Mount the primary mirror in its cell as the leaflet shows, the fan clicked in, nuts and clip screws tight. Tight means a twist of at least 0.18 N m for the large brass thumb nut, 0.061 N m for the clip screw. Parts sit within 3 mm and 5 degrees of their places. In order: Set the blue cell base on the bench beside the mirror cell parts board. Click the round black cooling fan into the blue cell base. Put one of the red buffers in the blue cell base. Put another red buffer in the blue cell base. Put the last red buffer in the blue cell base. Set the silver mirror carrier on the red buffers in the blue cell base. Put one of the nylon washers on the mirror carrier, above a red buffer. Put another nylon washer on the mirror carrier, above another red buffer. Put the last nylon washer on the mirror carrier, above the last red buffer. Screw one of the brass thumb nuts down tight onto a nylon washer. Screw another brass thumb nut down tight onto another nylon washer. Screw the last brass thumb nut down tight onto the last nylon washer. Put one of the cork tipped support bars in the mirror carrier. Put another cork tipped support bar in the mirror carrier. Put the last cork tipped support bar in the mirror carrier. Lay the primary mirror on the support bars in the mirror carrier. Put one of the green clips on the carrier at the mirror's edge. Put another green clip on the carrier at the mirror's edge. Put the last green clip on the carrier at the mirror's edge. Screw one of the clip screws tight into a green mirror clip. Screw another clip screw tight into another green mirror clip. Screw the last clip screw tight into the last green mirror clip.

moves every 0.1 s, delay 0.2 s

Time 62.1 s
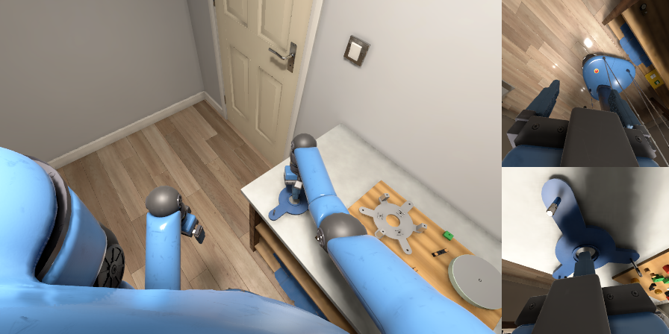C556 R540706351500596471600500498000e547631290 L448688309500600500595500469094e452653233

R512486488503500501540
R518483480505500500540
R524482474506500500540
R529484468508500500540
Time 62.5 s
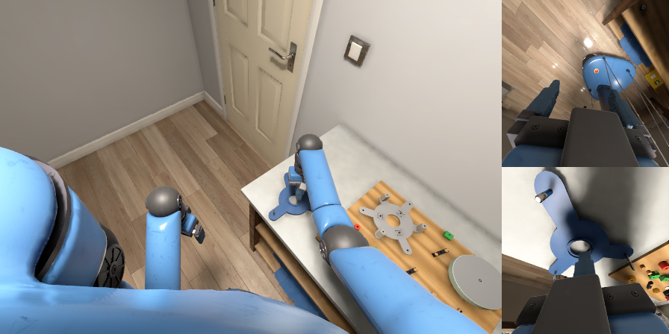C556 R543702347499597475600500498002e549636285 L448688309500600500595500469094e453653233

R533486464509500499540
R535488462509500498500
R536490462509500498500
R537493461508500497500
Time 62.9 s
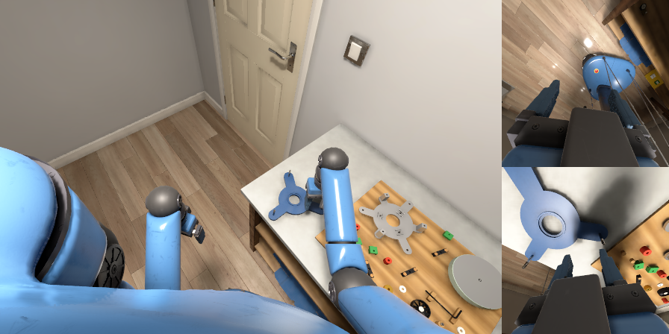C556 R558695332500599490600500498064e555651260 L448688309500600500595500469094e452653233

R537495460505500497500
R538496459503500497500
R538497459502500497500
R537499459
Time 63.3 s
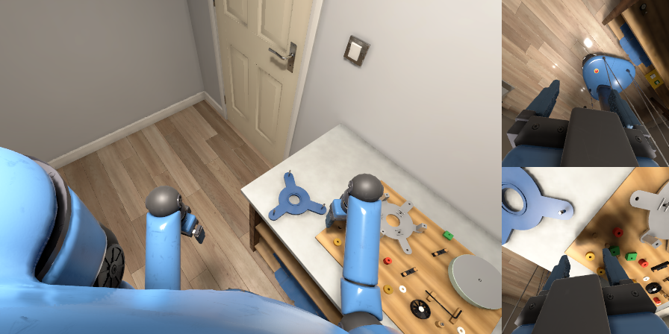C556 R572692317503600499600497498064e556656244 L448688309500600500595500469094e452653233

R537500458499500499500
R537501458498500499500
R537502458498500500500
R536504458498500501500
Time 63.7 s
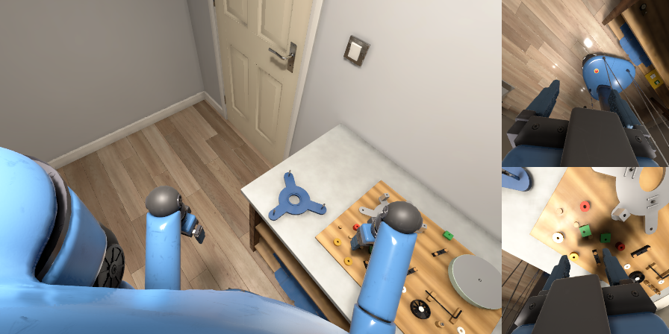C556 R589691299504600500600496498064e555657231 L448688309500600500595500469094e452653233

R536506458497500501500
R536507459498500502500
R535509459500500502500
R534513460501500501500
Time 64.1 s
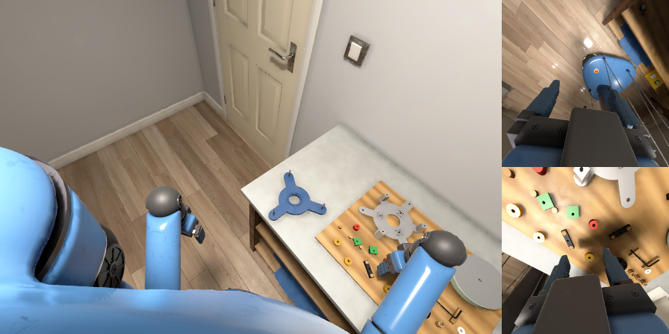C556 R606694279501600497600499498064e552657225 L448688309500600500595500469094e452653233

R533516462501500500500
R528516468
R520515477500500499500
R512511487
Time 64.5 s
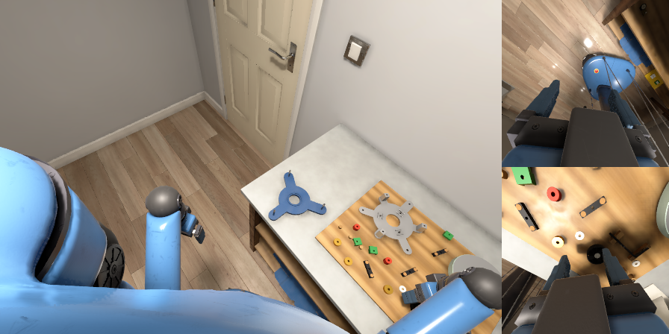C556 R620700263499600500600500498064e551657226 L448688309500600500595500469094e452653233

R504505495500500500500
hold
hold
hold
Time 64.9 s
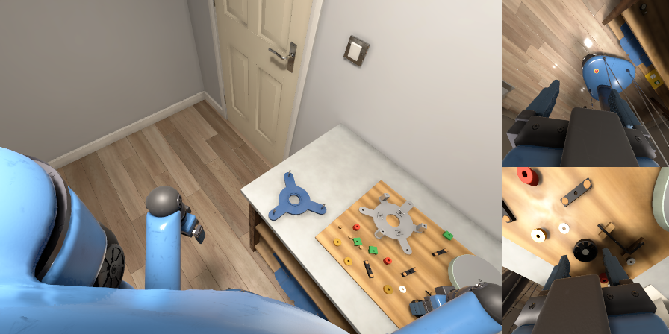C556 R623703259499600500600501498064e552657226 L448688309500600500595500469094e452653233

hold
hold
R501504501500503499500
R501509502500506499500
R500512502500504500500
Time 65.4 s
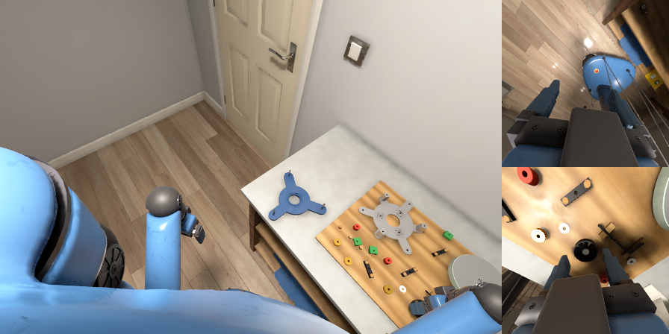C556 R623703259500600500600500497064e552657226 L448688309500600500595500469094e452653233

R500512501
R500510500
R500507500
hold
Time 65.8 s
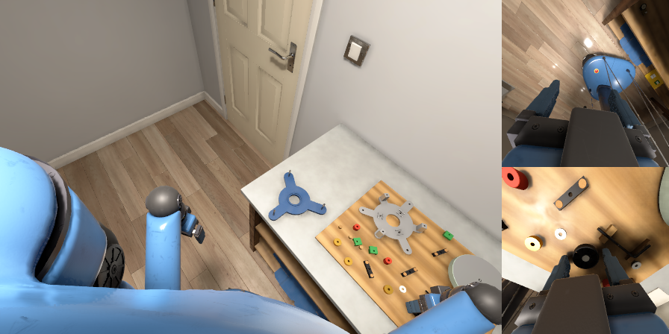C556 R623708260500600500600500492064e551657226 L448688309500600500595500469094e452653233

hold
R500500500500501500460
R500500500500501500460
R500500500500500500460
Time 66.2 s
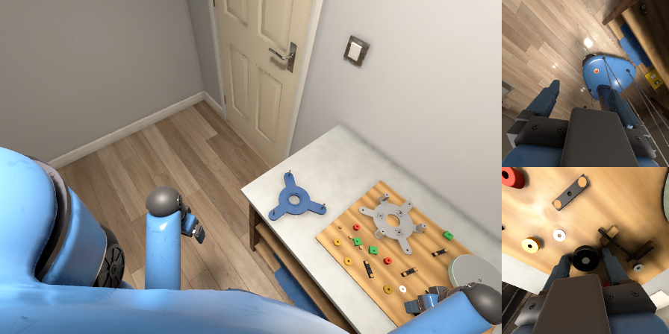C556 R623710260500600500600500492064e551657226 L448688309500600500595500469094e452653233

hold
hold
R500499499500500500460
R500499500500500500490
